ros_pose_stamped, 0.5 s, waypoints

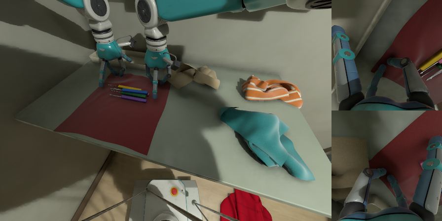R 508 27 782, 0 0 -100, 10 100 0, 8, tips 0 -11 122, 96 0 109, 0 11 122, -95 0 109. L 562 200 782, 0 0 -100, -37 -93 0, 8, tips 0 10 122, 96 0 109, 0 -11 122, -95 0 109. Base. Head 0 52. Camera 151 0 1055, 61 0 -79, 0 -100 0
right_pose: {position: {x: 0.5077, y: 0.0272, z: 0.7819}, orientation: {x: 0.049, y: 0.999, z: 0.001, w: 0.001}}
right_gripper: {position: 0.0081}
right_thumb: {thumb_x: 0.0000, thumb_y: -0.0108, thumb_z: 0.1223}
right_index: {index_x: 0.0957, index_y: 0.0000, index_z: 0.1087}
right_middle: {middle_x: 0.0000, middle_y: 0.0107, middle_z: 0.1223}
right_ring: {ring_x: -0.0953, ring_y: 0.0000, ring_z: 0.1093}
left_pose: {position: {x: 0.5615, y: 0.2004, z: 0.7817}, orientation: {x: 0.982, y: -0.188, z: 0.001, w: 0.001}}
left_gripper: {position: 0.0082}
left_thumb: {thumb_x: 0.0000, thumb_y: 0.0104, thumb_z: 0.1220}
left_index: {index_x: 0.0957, index_y: 0.0000, index_z: 0.1091}
left_middle: {middle_x: 0.0000, middle_y: -0.0112, middle_z: 0.1221}
left_ring: {ring_x: -0.0954, ring_y: 0.0000, ring_z: 0.1090}
base: {forward: 0.0000, left: 0.0000, turn_left: 0.000}
head: {pan: 0.000, tilt: 0.908}

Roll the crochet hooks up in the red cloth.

right_pose: {position: {x: 0.5077, y: 0.0298, z: 0.7802}, orientation: {x: 0.048, y: 0.999, z: 0.001, w: 0.000}}
right_gripper: {position: 0.0000}
right_thumb: {thumb_x: 0.0000, thumb_y: 0.0112, thumb_z: 0.1076}
right_index: {index_x: 0.0892, index_y: 0.0000, index_z: 0.1143}
right_middle: {middle_x: 0.0000, middle_y: -0.0188, middle_z: 0.1002}
right_ring: {ring_x: -0.0887, ring_y: 0.0000, ring_z: 0.1148}
left_pose: {position: {x: 0.5603, y: 0.1984, z: 0.7801}, orientation: {x: 0.982, y: -0.189, z: 0.001, w: 0.001}}
left_gripper: {position: 0.0000}
left_thumb: {thumb_x: 0.0000, thumb_y: -0.0108, thumb_z: 0.1077}
left_index: {index_x: 0.0878, index_y: 0.0000, index_z: 0.1155}
left_middle: {middle_x: 0.0000, middle_y: 0.0185, middle_z: 0.1006}
left_ring: {ring_x: -0.0876, ring_y: 0.0000, ring_z: 0.1158}
base: {forward: -0.0003, left: 0.0000, turn_left: 0.000}
head: {pan: -0.002, tilt: 0.908}
